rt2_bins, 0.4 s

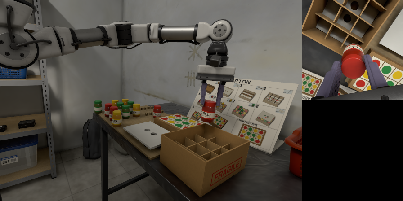R 771 -251 193, -1 0 -100, -69 73 0, 40. Base. Camera 300 -546 302, 58 79 -22, 81 -58 6

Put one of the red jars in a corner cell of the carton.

0 128 126 110 128 128 128 185 128 128 128
